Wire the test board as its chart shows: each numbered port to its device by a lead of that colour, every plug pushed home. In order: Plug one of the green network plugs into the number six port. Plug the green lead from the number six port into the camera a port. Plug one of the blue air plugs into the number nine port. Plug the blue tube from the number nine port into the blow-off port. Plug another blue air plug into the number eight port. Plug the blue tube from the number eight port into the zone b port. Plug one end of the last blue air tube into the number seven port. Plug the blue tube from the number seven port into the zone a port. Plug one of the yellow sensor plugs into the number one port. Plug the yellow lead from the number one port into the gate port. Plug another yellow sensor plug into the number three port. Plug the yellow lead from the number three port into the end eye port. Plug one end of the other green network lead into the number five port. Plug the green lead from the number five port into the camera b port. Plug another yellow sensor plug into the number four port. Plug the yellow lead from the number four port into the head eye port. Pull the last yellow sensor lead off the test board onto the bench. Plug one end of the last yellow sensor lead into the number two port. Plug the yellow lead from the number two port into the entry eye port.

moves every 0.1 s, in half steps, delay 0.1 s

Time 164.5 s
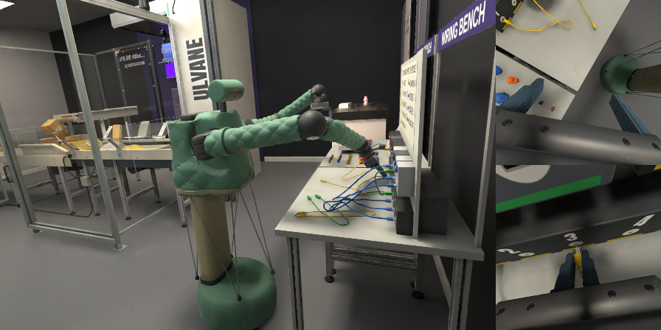C514 R671621609554581476460500408012e559534535 L613554710496591458400500509110e549553828

R512498493
R514498492500500496500
R517498490
hold
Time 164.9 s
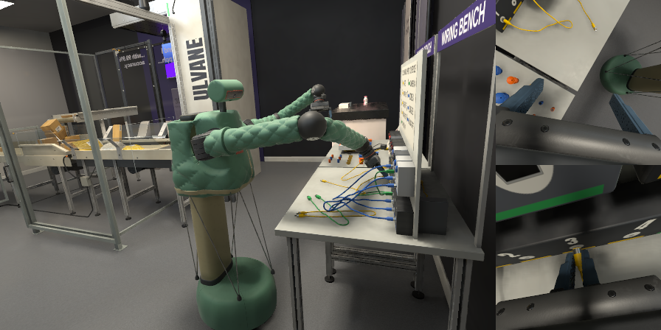C514 R673621609554581476460500408012e559534535 L613554710496591458400500509110e549553828

hold
R502498496
R497496499499500498500
R496496500
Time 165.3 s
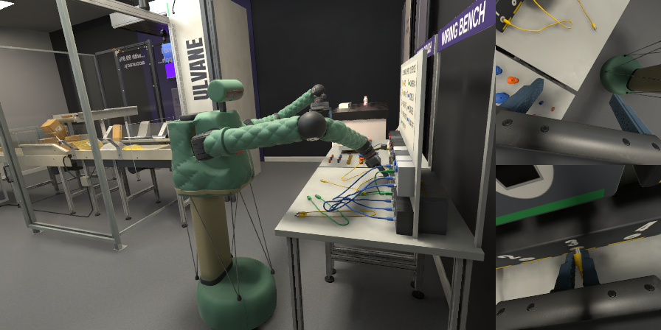C514 R673621608554581476460500409012e559535535 L613554710496591458400500509110e549553828

hold
hold
hold
R497496499502500499512
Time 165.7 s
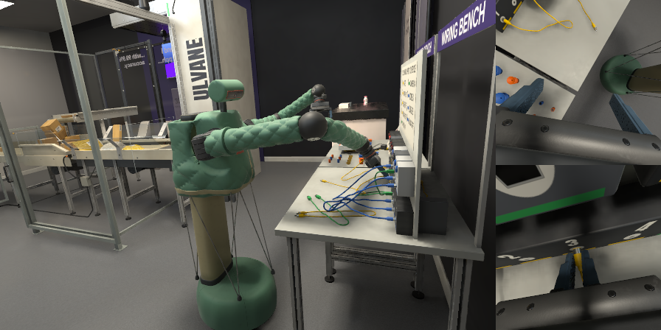C514 R673621608554581476460500409012e559534535 L613554710496591458400500509110e549553828

hold
hold
hold
R495494499
R481484504498500501500e503494510
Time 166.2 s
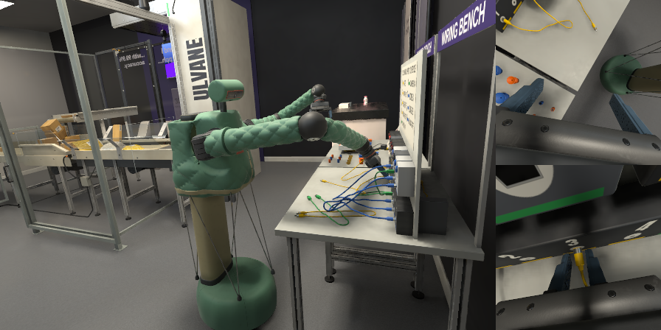C514 R673621609554581476460500408024e559535535 L613554710496591458400500509110e549553828

R469472511498498501500e501486506
R460468518500482500500e490484487
R457472518500464500500e478486466
R453478518500450500500e472490456
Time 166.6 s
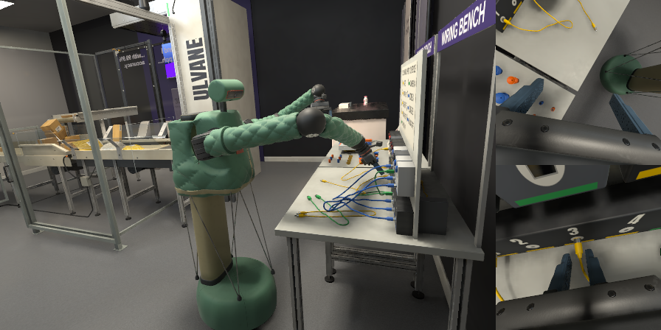C514 R665616612557581483472499404024e555529530 L613554710496591458400500509110e549553828

R454480520500446500500
R452482521501444502500
R448484523501442502500e473506458
R447486524502442499500e473502460
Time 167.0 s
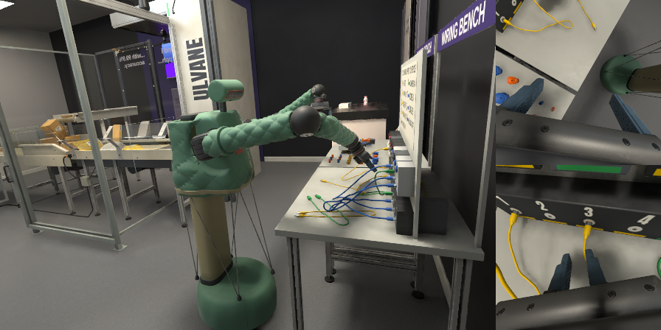C514 R657613616559581503506499400024e550528522 L613554710496591458400500509110e549553828

R447486524502442499500e476504466
R446488522501442502500e477506467
R443488521501442502500e479508471
R441490522500442500500e482516473
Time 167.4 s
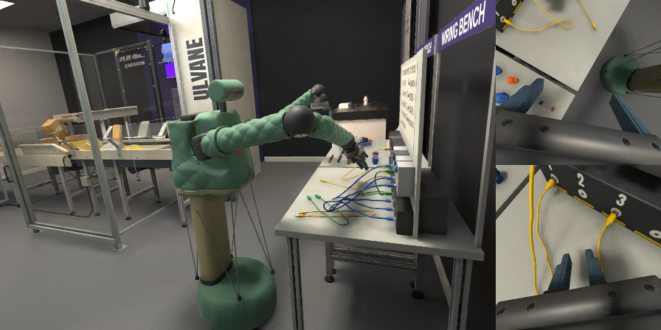C514 R646611620552581526545499411024e543526513 L613554710496591458400500509110e549553828

R442492519500444500500e484528472
R442494519501442502500e487540473
R441496518501442502500e490554474
R439496519500442500500e494566478
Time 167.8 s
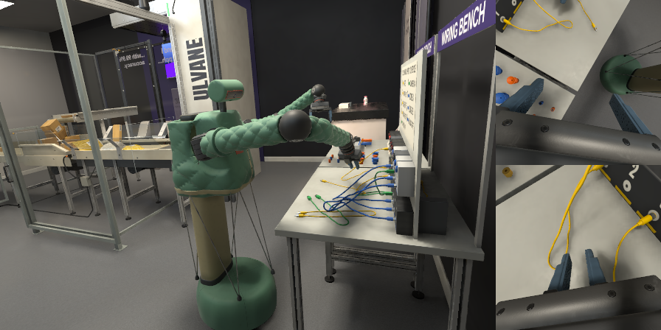C514 R635610625537582544577499436024e538529506 L613554710496591458400500509110e549553828

R438498517500442500500e496568481
R438498517501442502500e499568487
R440498516501442502500e503562494
R439500514500442500500e506558499
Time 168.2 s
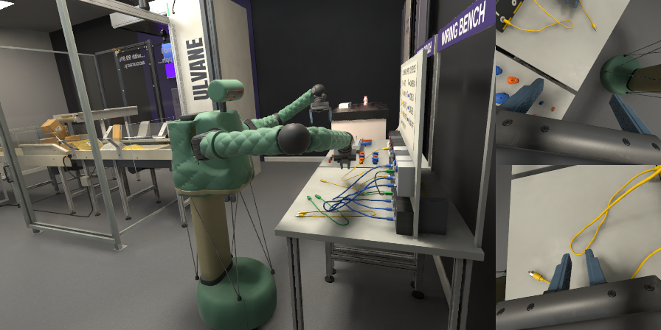C514 R622610628516582555596500473024e535540501 L613554710496591458400500509110e549553828

R439502514500442500500e510554506
R438504513500442500500e516550512 Le505496497
R438506513500442500500e519546517
R440506512500442500500e524538521
